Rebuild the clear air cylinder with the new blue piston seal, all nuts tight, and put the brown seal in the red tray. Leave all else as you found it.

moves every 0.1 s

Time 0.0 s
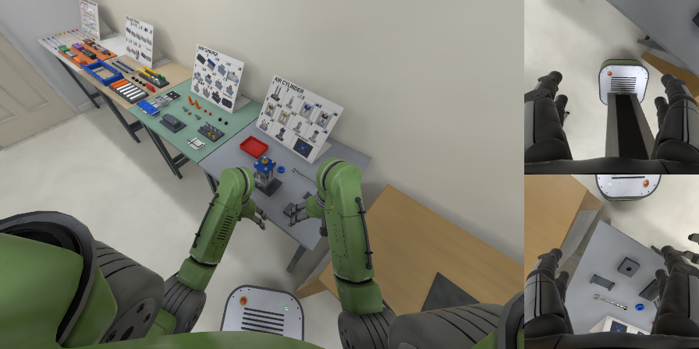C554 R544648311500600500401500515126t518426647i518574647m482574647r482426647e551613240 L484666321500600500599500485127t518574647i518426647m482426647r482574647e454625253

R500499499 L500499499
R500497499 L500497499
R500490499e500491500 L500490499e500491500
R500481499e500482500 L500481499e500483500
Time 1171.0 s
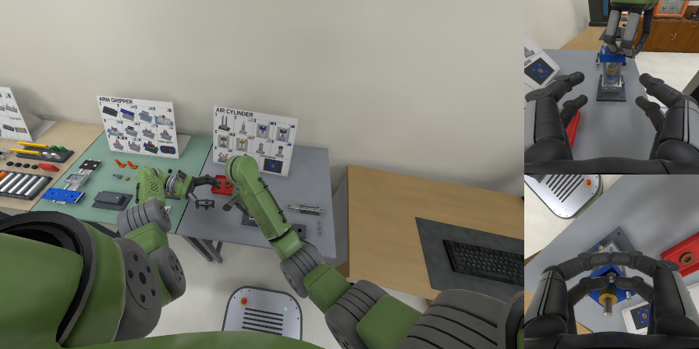C554 R487668333500600500428500569000t518493630i518505630m482511631r482488631e528631272 L453666348595526485485500401073t518544647i518456647m482457647r482544646e428614297

R496500506500549500500t500506497m500488494r500512494
R498500506500549500500t500506496i500490494m500488493r500513493
R499500505500538501500t500507496i500489494m500487493r500514493
R500500502500519501500i500488493m500487492r500515492
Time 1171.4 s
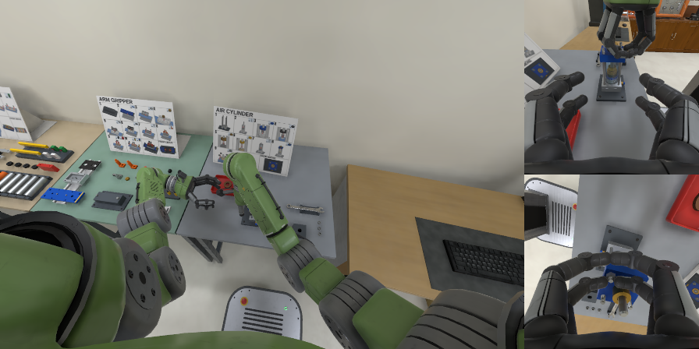C554 R486669335500600500484500599000t518493630i518505630m482511631r482487631e526631275 L453666348595526485485500401073t518544647i518456647m482457647r482544646e428614297

Rt500508495i500488492m500486491r500516491
R500501499500500500500i500487491m500485491r500517491
Rt500509494i500487491m500484490r500517490
Ri500486491r500518490
Rt500508495i500488492m500486491r500516491
Rt500501498i500497496m500493495r500509495
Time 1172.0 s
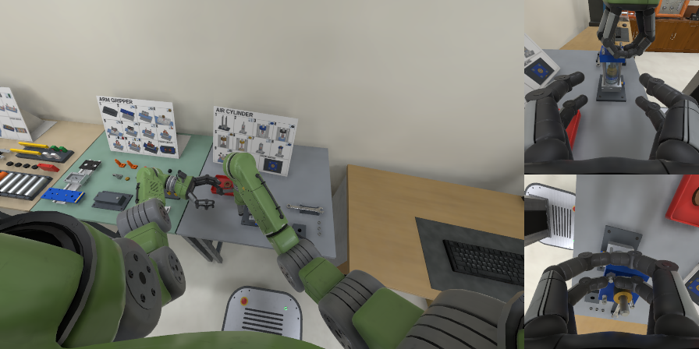C554 R486669336500600500489500599000t519494630i518504630m482511631r482487631e526631275 L453666348595526485485500401073t518544647i518456647m482457647r482544646e427614297

Rt500494500i500508500m500502499r500501499
Rt500491501i500511501m500505500r500497500
R500500499m500506500
Rm500504501r500497501
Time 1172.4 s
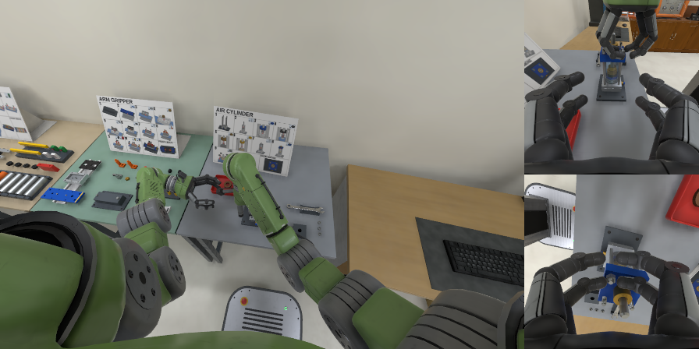C554 R486669335500600500489500599011t518486630i518513630m482514630r482485630e526631274 L453666348595526485485500401073t518544647i518456647m482457647r482544646e428614297

hold
hold
R502499497501490500500
R503499494500471500500
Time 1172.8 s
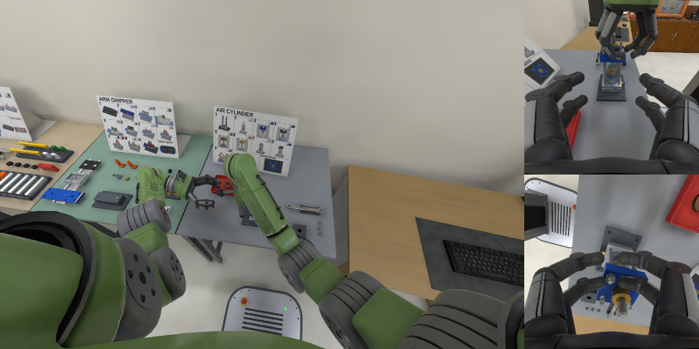C554 R486669335500600500484500599015t519484631i518515631m482516631r482484631e527631274 L454666348595526485485500401073t518544647i518456647m482457647r482544646e428614297

R503499492500457500500
R504499492500452500500
R506499493500452500500
R507500494500451500500
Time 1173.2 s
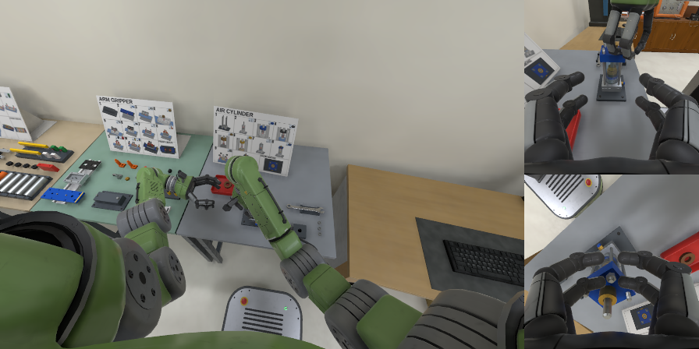C554 R487669332500600500428500569015t519484631i518515631m482516631r482484631e528631271 L454666348595526485485500401073t518544647i518456647m482457647r482544646e428614297

R506500495500462500500
R503499497500480500500
hold
hold
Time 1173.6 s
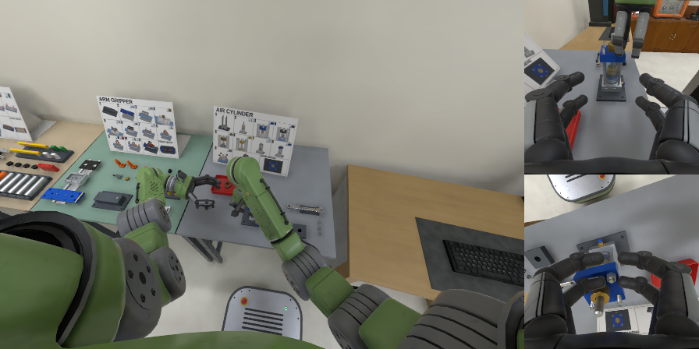C554 R488669332500600500408500540015t519484631i518515631m482516631r482484631e529631270 L454666348595526485485500401073t518544647i518456647m482457647r482544646e428614297

R501500499
Rt500506500i500495500m500495500r500505500
hold
Ri500495500m500495500r500505500
Rt500504500i500495500m500495500r500500499
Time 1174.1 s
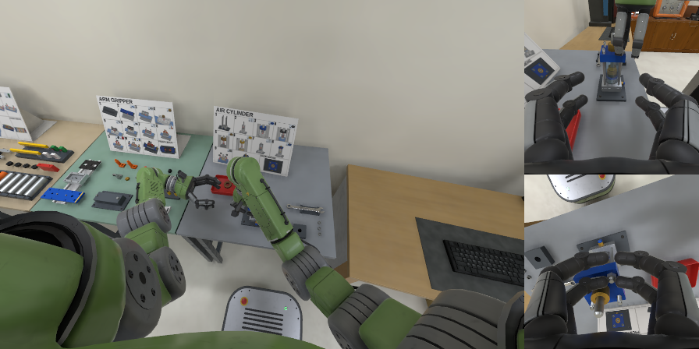C554 R488669332500600500408500540005t519490631i518511631m482512631r482487631e529631270 L454666348595526485485500401073t518544647i518456647m482457647r482544646e428614297

Rt500503500i500495500m500500499
Rt500503500i500495500m500500499r500500499
Rt500504500i500496500
Rt500502497i500495496m500493497r500506497
Ri500496496
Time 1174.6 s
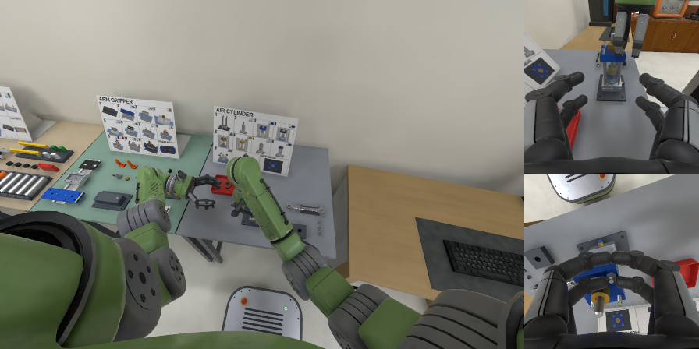C554 R488669332500600500408500540000t519493630i518506630m482511630r482487630e529631270 L454666348595526485485500401073t518544647i518456647m482457647r482544646e428614297

Rt500502497i500495496m500492497r500506497
Rt500503499r500506498
Rt500503499i500495498r500507498
R500500499500510500500t500504498m500492496r500508497
R498500501500529500500i500494497m500491496
R496500503500543500500
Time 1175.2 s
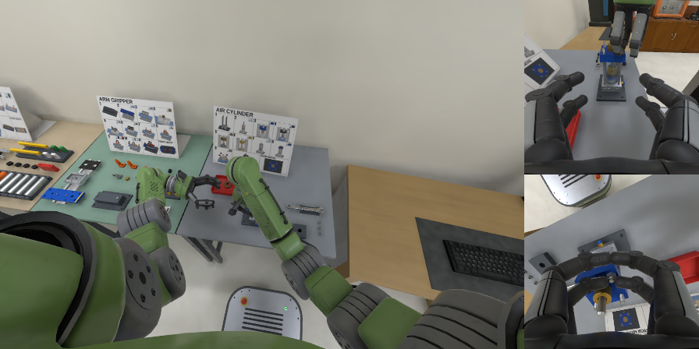C554 R488669332500600500413500549000t519493630i518505630m482511631r482488630e529631271 L454666348595526485485500401073t518544647i518456647m482457647r482544646e428614297

R496500504500549500500t500504498i500493496m500490495r500509496
R496500505500549501500t500505497i500492495m500489494r500510495
R497500505500549501500r500511495
R498500504500539501500t500506497i500491495m500488494r500512494
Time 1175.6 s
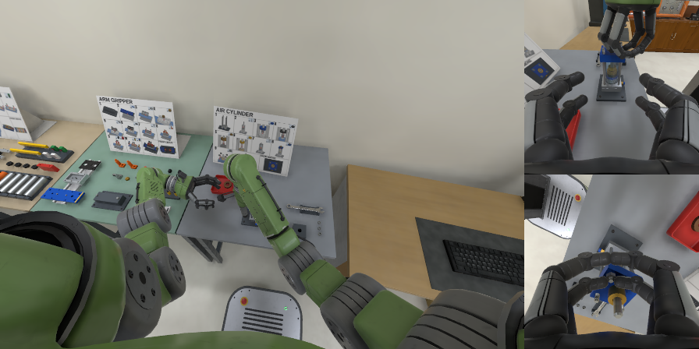C554 R486669335500600500471500596000t519494630i518505630m482511631r482487631e527631274 L453666348595526485485500401073t518544647i518456647m482457647r482544646e428614297

R499500502500520500500t500506496i500490494m500487493
Rt500507496i500489493m500486492r500513493
Rr500514493
R500500498500500501500t500507495i500488492m500485491r500515492
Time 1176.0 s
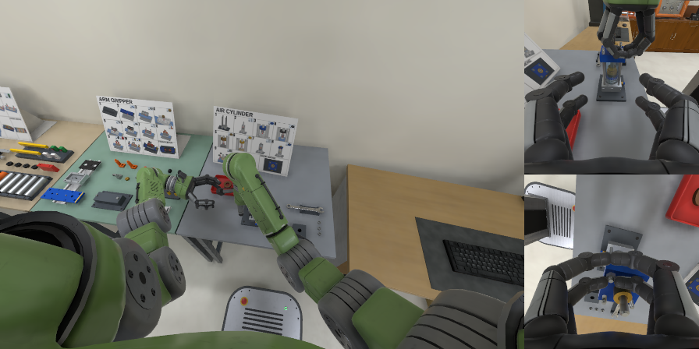C554 R486669335500600500489500599000t519494630i518505630m482511631r482487631e526631275 L453666348595526485485500401073t518544647i518456647m482457647r482544646e428614297

Rt500508495m500484491r500516491
Ri500487491m500483490
Rt500507495i500489492m500485491r500515491
Rt500500498i500497497m500493495r500508496
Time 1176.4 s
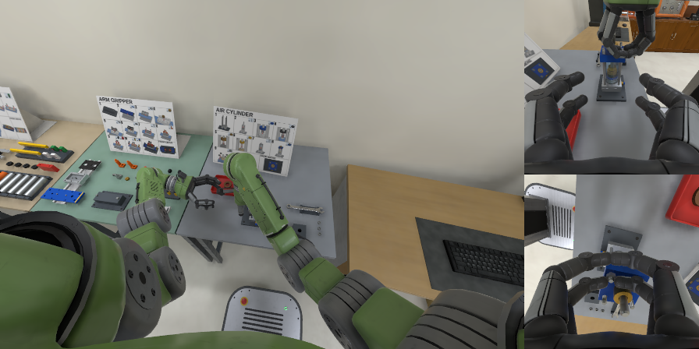C554 R486669335500600500489500599000t519494629i518505629m482511631r482487630e526631274 L453666348595526485485500401073t518544647i518456647m482457647r482544646e428614297

Rt500493500i500507500m500501499r500500499
Rt500491501i500511501m500505500r500497500
Ri500510502
Rm500505501
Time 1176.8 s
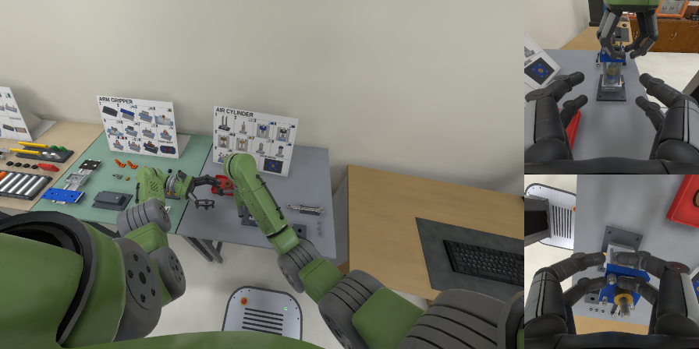C554 R486669335500600500489500599013t519485630i518514630m482515630r482485630e527631274 L454666348595526485485500401073t518544647i518456647m482457647r482544646e428614297

Rm500502501
hold
R502498498500490500500
R502499495500471500500m500499499
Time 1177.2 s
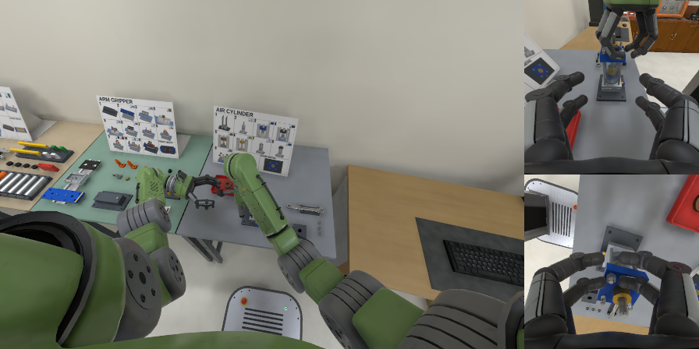C554 R486669335500600500479500598015t519485630i518515631m482516631r482484630e527631274 L454666348595526485485500401073t518544647i518456647m482457647r482544646e428614297

R503499493500457500500
R505500492500452500500
R506499493501451500500
R507499494500451500500
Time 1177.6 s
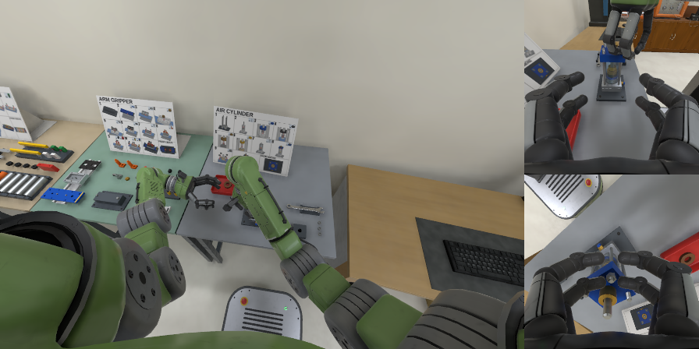C554 R488669332500600500422499562015t519485630i518515631m482515630r482484630e528631271 L454666348595526485485500401073t518544647i518456647m482457647r482544646e428614297

R506499495500462500500
R503499497500480500500
hold
hold
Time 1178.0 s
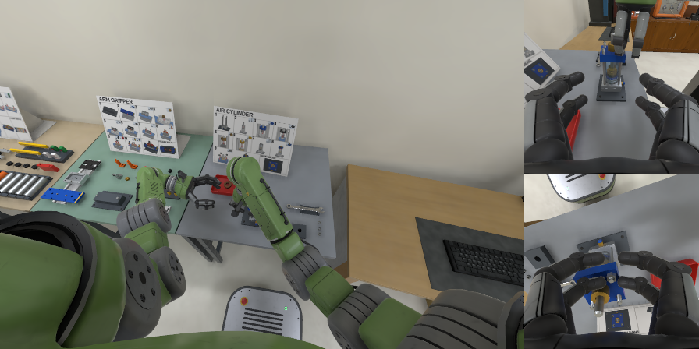C554 R488669332500600500408500540015t519485630i518515631m482515630r482484630e529631270 L453666348595526485485500401073t518544647i518456647m482457647r482544646e428614297

hold
Rt500505500i500495500m500495500r500505500
hold
Ri500495500
